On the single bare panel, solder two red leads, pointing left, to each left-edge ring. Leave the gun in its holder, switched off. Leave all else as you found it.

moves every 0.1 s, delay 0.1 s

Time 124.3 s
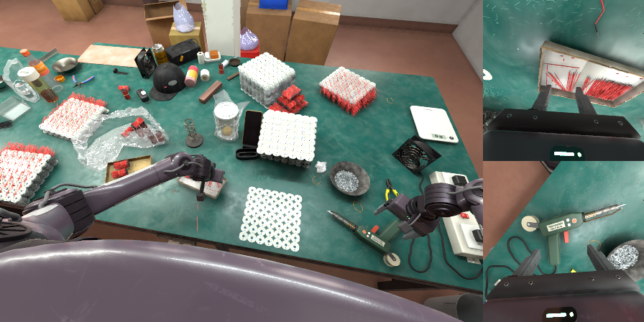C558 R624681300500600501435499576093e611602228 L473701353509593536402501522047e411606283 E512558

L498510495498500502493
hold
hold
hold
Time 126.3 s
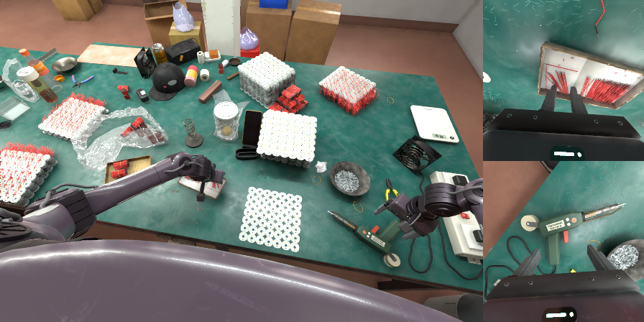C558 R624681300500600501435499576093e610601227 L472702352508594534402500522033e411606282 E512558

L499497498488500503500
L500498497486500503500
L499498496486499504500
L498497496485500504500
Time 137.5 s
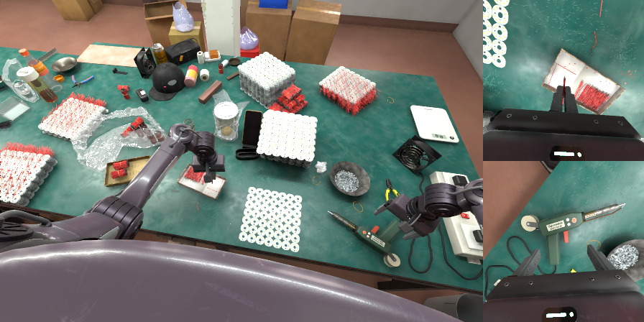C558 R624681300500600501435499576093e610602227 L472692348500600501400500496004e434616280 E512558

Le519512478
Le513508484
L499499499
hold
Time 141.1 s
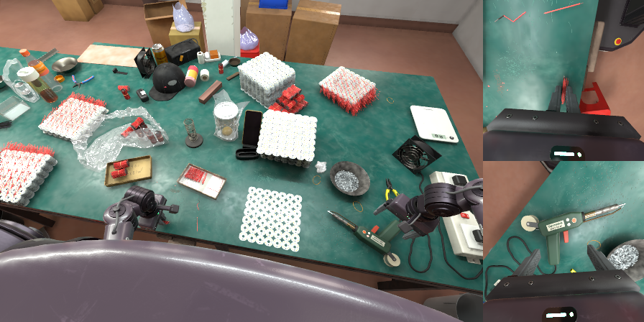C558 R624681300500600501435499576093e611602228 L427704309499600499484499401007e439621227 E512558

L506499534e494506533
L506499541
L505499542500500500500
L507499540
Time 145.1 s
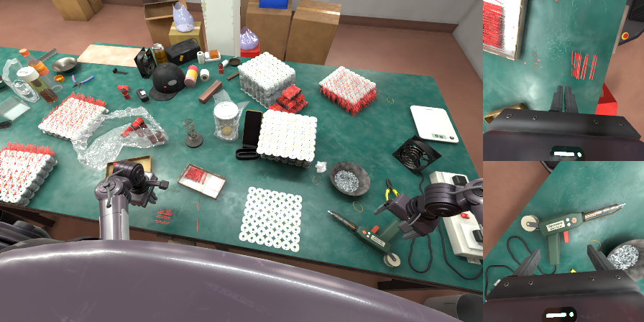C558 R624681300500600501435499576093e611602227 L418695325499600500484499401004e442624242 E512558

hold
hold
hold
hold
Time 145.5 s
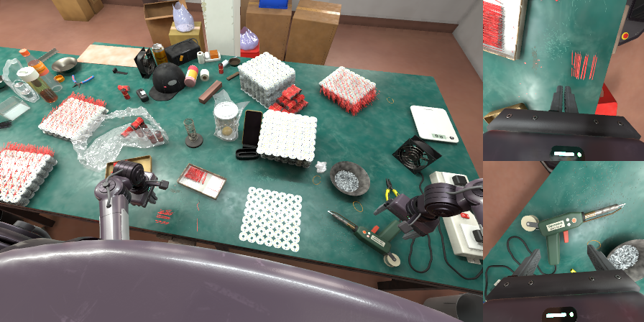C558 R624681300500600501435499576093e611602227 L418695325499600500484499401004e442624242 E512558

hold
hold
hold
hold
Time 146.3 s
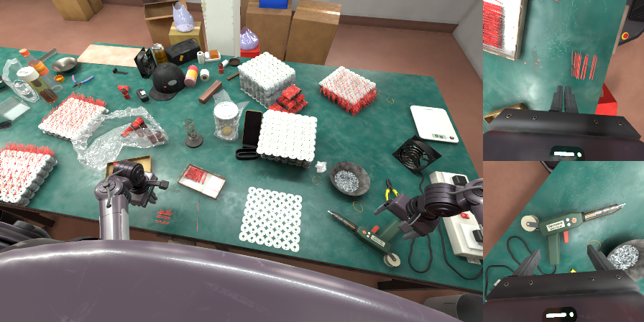C558 R624681300500600501435499576093e611602227 L418695325499600500484499401004e442624242 E512558

hold
hold
hold
hold
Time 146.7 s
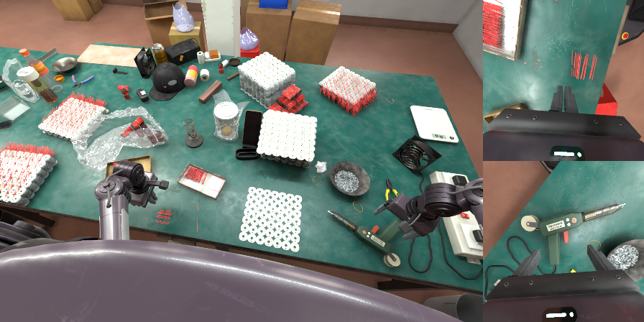C558 R624681300500600501435499576093e611602227 L418695325499600500484499401004e442624242 E512558

hold
hold
hold
hold
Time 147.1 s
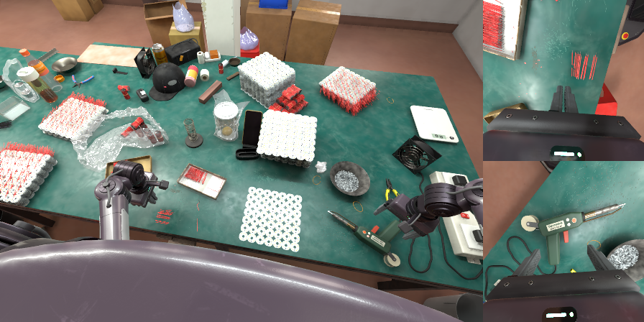C558 R624681300500600501435499576093e611602227 L418695325499600500484499401004e442624242 E512558

hold
hold
hold
hold
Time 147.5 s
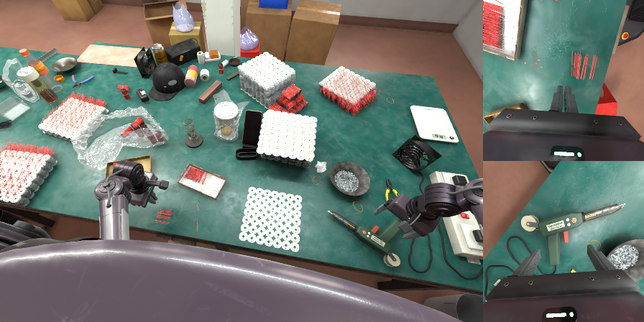C558 R624681300500600501435499576093e611602227 L418695325499600500484499401004e442624242 E512558

hold
hold
hold
hold
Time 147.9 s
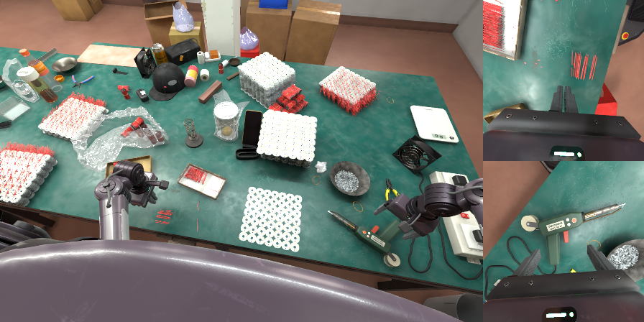C558 R624681300500600501435499576093e611602227 L418695325499600500484499401004e442624242 E512558

hold
hold
hold
hold
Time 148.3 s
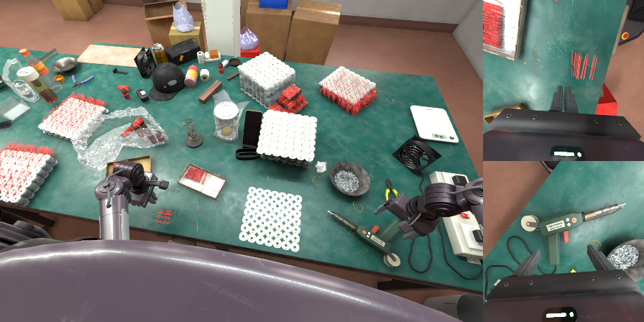C558 R624681300500600501435499576093e611602227 L418695325499600500484499401004e442624242 E512558

hold
hold
hold
hold
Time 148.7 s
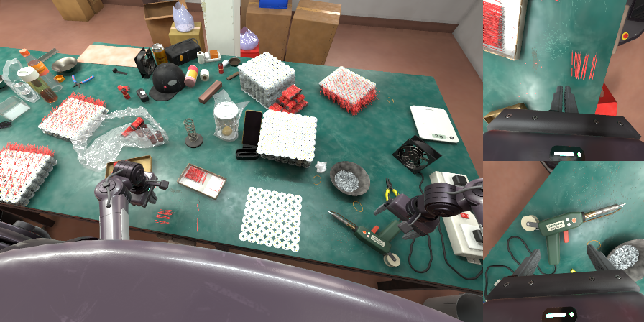C558 R624681300500600501435499576093e611602227 L418695325499600500484499401004e442624242 E512558

hold
hold
hold
hold
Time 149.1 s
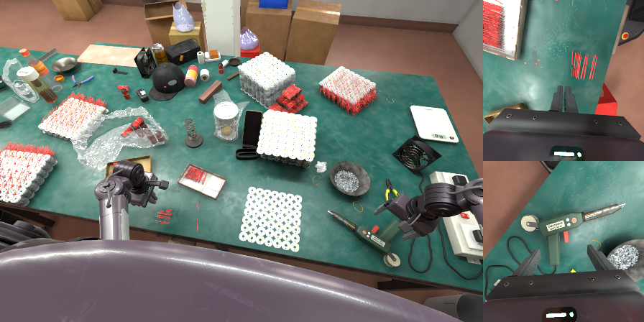C558 R624681300500600501435499576093e611602227 L418695325499600500484499401004e442624242 E512558

hold
hold
hold
hold
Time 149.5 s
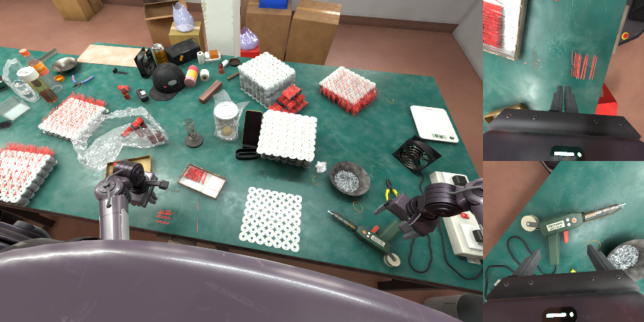C558 R624681300500600501435499576093e611602227 L418695325499600500484499401004e442624242 E512558

hold
R502513496500500500495e503497501 L508500497500508500514
R505527493e503497500 L517500494500516500500e495499494
R506531492500501500500e499501500 L520500492500518500500
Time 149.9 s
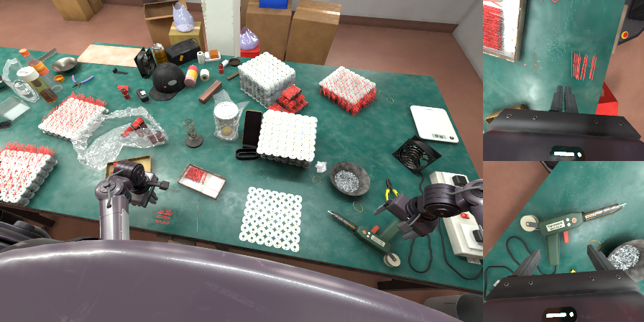C558 R624684299500600501435500576093e611601227 L420695325499600500479499402004e442624242 E512558

R506529493500501500505 L519499491500518500500
R504527495501500499514 L520500493500518500500
R501523497501500499500 L520502494500518499500
R500517498 L519502494500518499500
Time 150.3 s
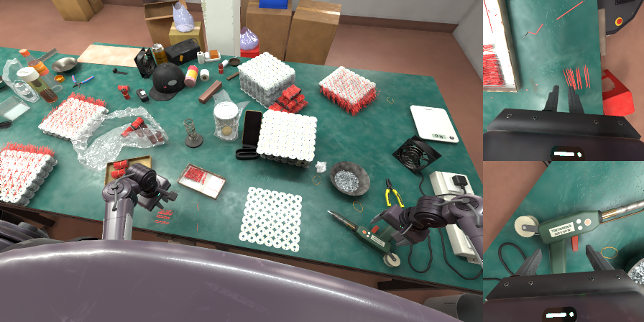C558 R627698297500600501435500576088e610602227 L429695322498600500452499412018e439624238 E512558

R500511500 L518502494500518500500
R499506500500500500490 L518501493500518500500
R499503499500500500460 L518499493500518499500
R500501499500500500460 L518500493500518499500
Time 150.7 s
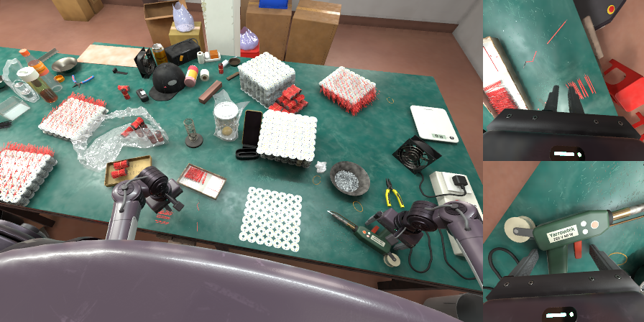C558 R627704297500600501435500576102e608604229 L438696319498600501429499429018e437623235 E512558

R500500499500500500460 L518501493500518500500
L518501494500518500500
R499498500500500500460 L518500494500518500500
R499498500500500500460 L518500493500518500500e490499505
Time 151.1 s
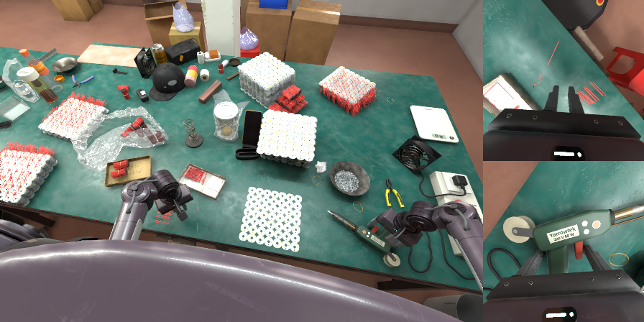C558 R628704297500600501435500576077e608604230 L446696316498600501412499452018e433622234 E512558

R499499499500500499469 L519500493500518499500e490499506
L518500494500518500500e493499506
R499499499500500500507 L517500495500517500500e495499506
L511500496500510499500e498500505
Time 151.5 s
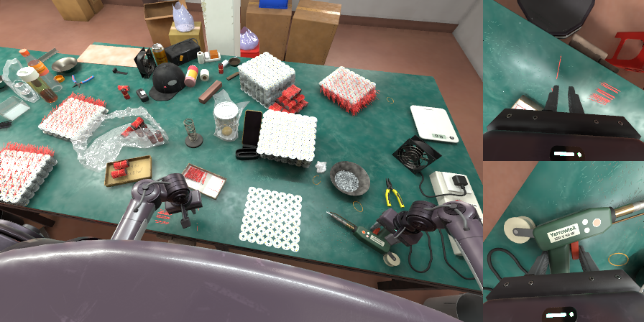C558 R627704297501600501435500576054e608604229 L454696314498600501402499478018e429622236 E512558

hold
L499500500500500500500
L499499500500500500500
hold
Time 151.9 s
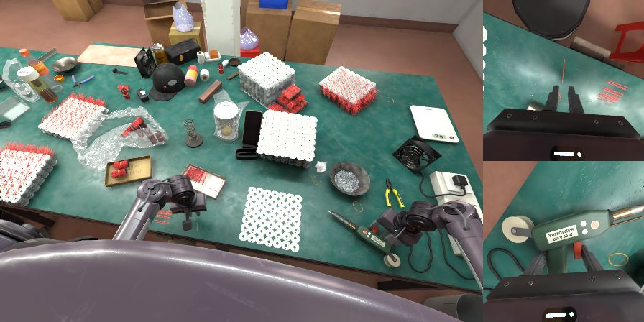C558 R627704297500600500435500576067e608604230 L457696313499600501401499487018e428622237 E512558

hold
hold
hold
hold
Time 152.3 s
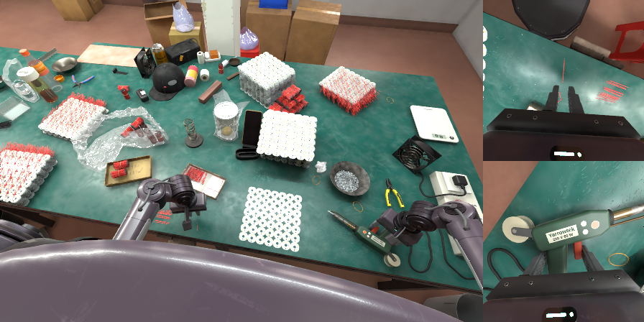C558 R627704297500600500435500576067e608604230 L457696313499600501401499488018e428622237 E512558

R499498499501500500466
hold
R499499499500500500500 L499500499
hold
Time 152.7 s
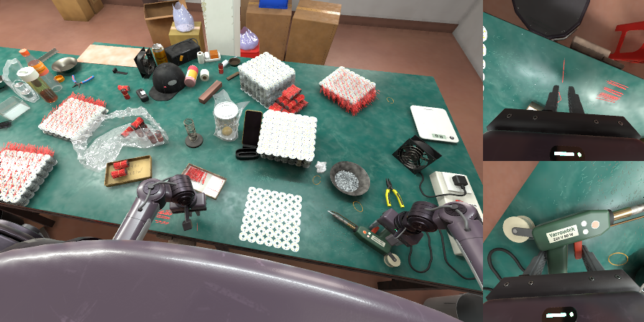C558 R628704297500600501435499576067e608604229 L457696313499600501401499487018e428622237 E512558

hold
hold
hold
hold
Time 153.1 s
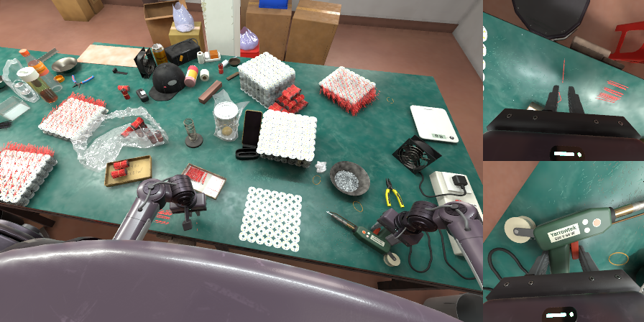C558 R628704297500600501436499576054e608604229 L457696313499600501401499487018e428622237 E512558

hold
hold
R498499500500500500514
R498499500500500500513
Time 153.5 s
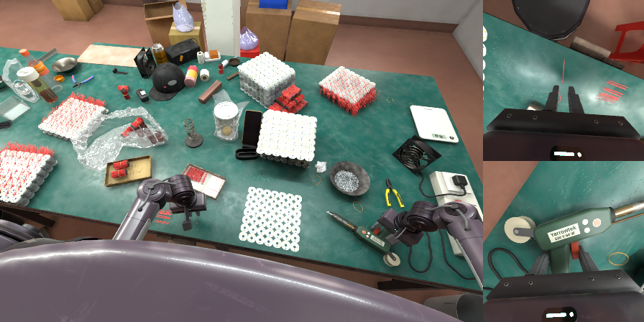C558 R628704297500600501436499576054e608604229 L457696313499600501401499487018e428622237 E512558

hold
hold
hold
hold
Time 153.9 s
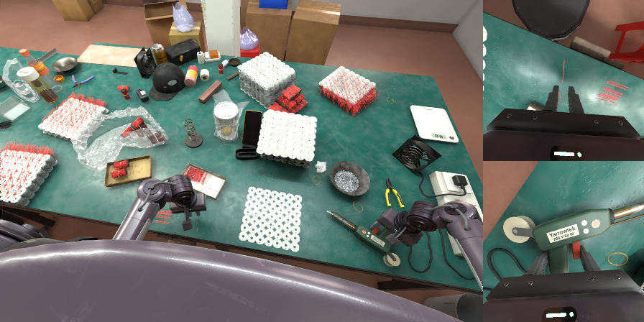C558 R627704297500600501435499576066e608604229 L457696313499600501401499487018e428622237 E512558

hold
hold
hold
hold
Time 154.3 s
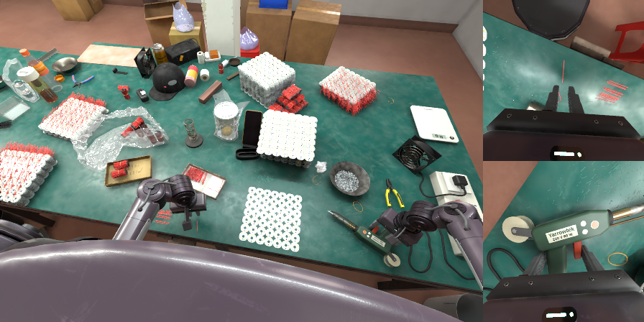C558 R627704297500600501436499576067e608604229 L457696313499600501401499487018e428622237 E512558

R499499499500500499460
R499499499500500499460
R499499499500500500460
hold
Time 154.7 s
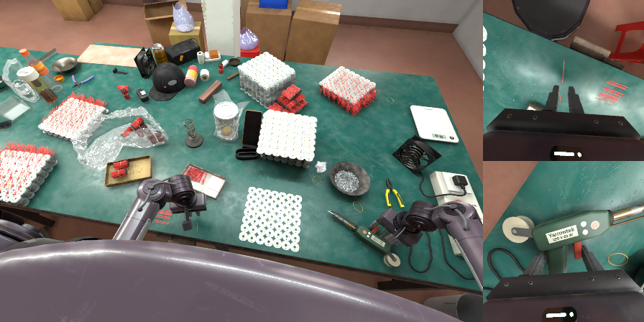C558 R627704297501600501435500576067e608604229 L457696313499600501401499487018e428622237 E512558

hold
hold
hold
hold
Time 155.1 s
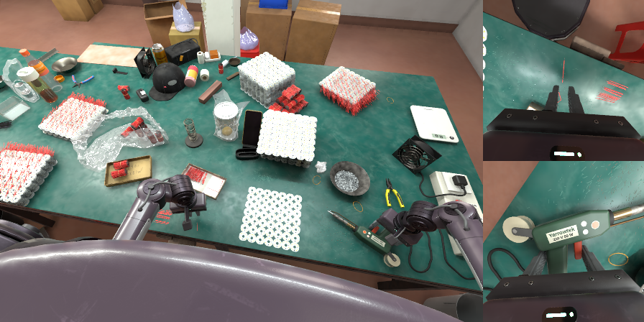C558 R627704297501600501436500576067e608604229 L457696313499600501401499487018e428622237 E512558

R499499499500500500490
R499499499500500500490
R499499499500500500490
hold
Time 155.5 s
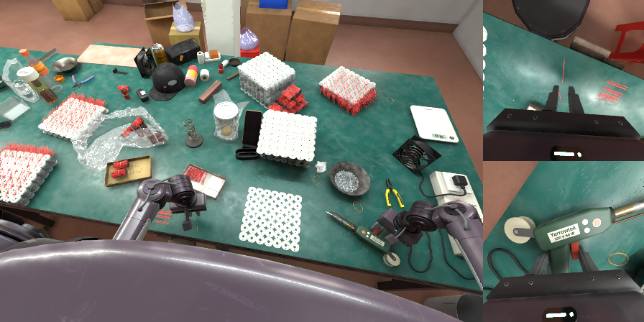C558 R627704297500600501436500576054e608604229 L457696313499600501401499487018e428622237 E512558

hold
hold
hold
hold
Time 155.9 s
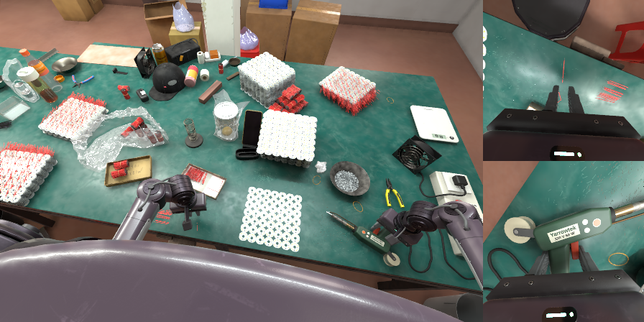C558 R627704297500600501436500577054e608604229 L457696313499600501401499487018e428622237 E512558

hold
hold
R498499499
hold
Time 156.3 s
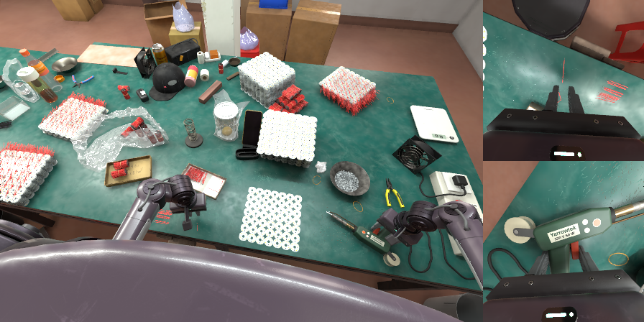C558 R627704297500600501436500577054e608604229 L457696313499600501401499487018e428622237 E512558

hold
hold
hold
hold
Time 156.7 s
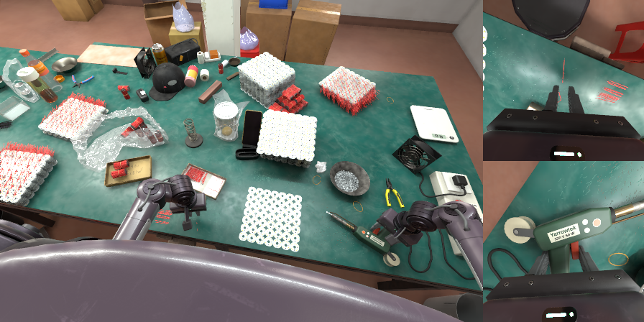C558 R627704297500600501436500576054e608604229 L457696313499600501401499487018e428622237 E512558

hold
hold
hold
hold
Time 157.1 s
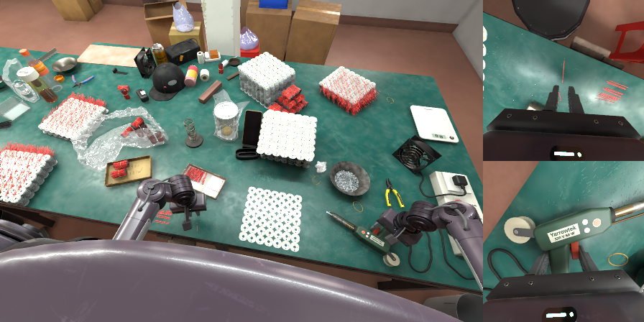C558 R627704297500600501436500576054e608604229 L457696313499600501401499487018e428622237 E512558

R498497500 L499505497
R498494500 L500510494
R499488499 L500511492
R498484499501499499500 L500511493
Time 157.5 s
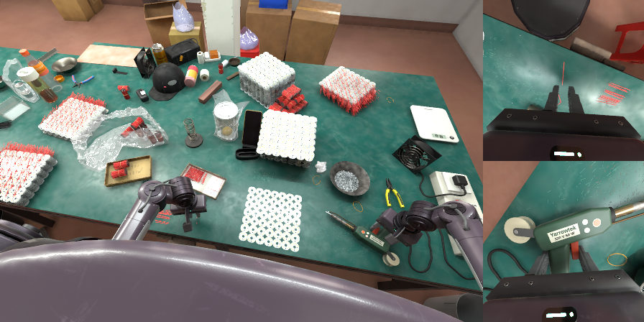C558 R627703297500600501436500576054e608604229 L457698312499600501401499487018e426621237 E512558

R490484502505496496500 L501510495
R482486504510493492500 L500509498
R476486506512491491500 L499506500
R474485507512490491500 L498504500500500500489
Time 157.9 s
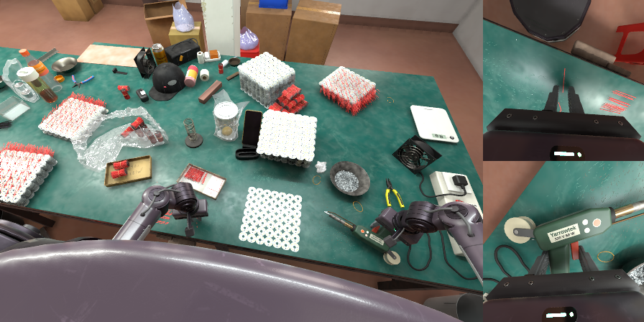C558 R623697298507599509431498573054e610602220 L458703310499600501401499487018e422620237 E512558

R474486507512491491500
R474487507512491491500
R473486506512491491500
R472484505512491491500
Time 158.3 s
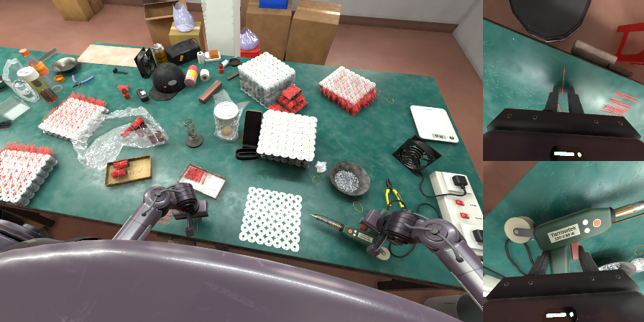C558 R612692302518594529421497561054e612597209 L458704310499600501401499487010e422620238 E512558

R471483504512491491500
R470483503512491491500
R469485503512491491500
R469485504512491491500
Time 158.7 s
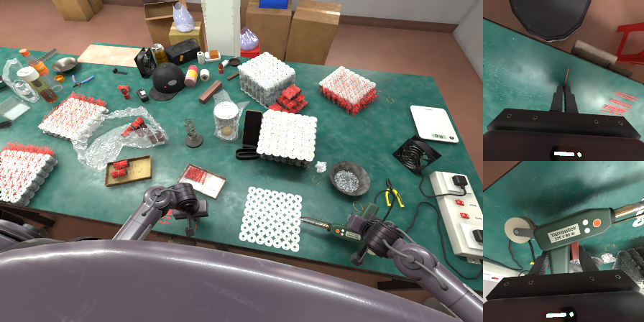C558 R597684304525583550412499547054e615592205 L458704310499600501401499487004e422620239 E512558

R470485504512491491500
R470486502512491490500
R469486500513491490500
R467486498513492490500e483519502 L499500499
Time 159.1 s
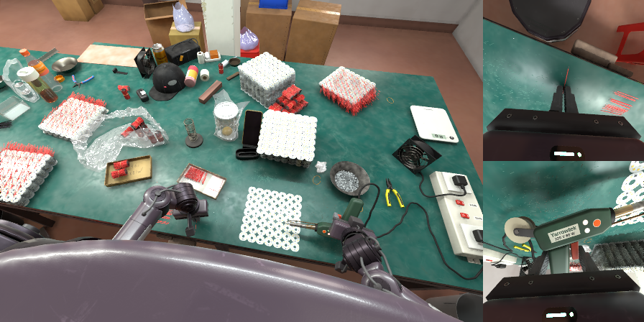C558 R585679305527570566407503535054e613596205 L458704310499600501401499487004e422620239 E512558

R465486497512492490500
R464486496512491490500
R464486494512491491500
R463486493512491491500
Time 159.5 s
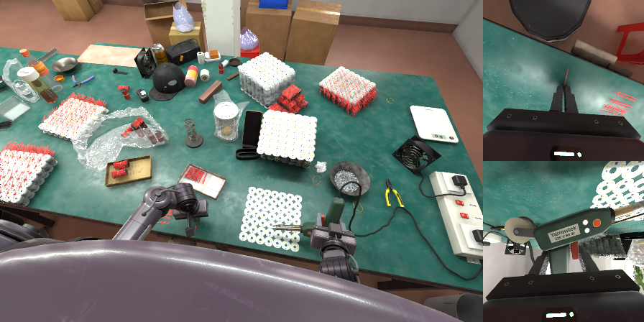C558 R570673304526552581404512524054e604604205 L458705310499600501401499487004e422620239 E512558

R461487492512491491500
R459488491512491491500
R460489491512491490500
R464490492511492491500e477511494
